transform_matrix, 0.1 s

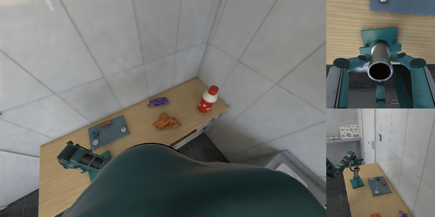R 335 392 194, 0 0 -100, -31 -95 0, 48, tips 0 -33 152, 28 16 152, -27 16 152. Base. Camera 96 -22 923, 52 -18 -84, -32 -95 0
matrix: 0.950 -0.311 0.001 0.335 -0.311 -0.950 -0.003 0.392 0.002 0.003 -1.000 0.194; gripper: 0.048; thumb: 0.000 -0.033 0.152; index: 0.028 0.016 0.152; middle: -0.027 0.016 0.152
base: 0.000 0.000 0.000

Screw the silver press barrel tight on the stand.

matrix: 0.998 0.055 0.003 0.334 0.055 -0.998 -0.003 0.392 0.003 0.003 -1.000 0.194; gripper: 0.054; thumb: 0.000 -0.036 0.152; index: 0.030 0.018 0.152; middle: -0.030 0.017 0.152
base: 0.000 0.000 0.001
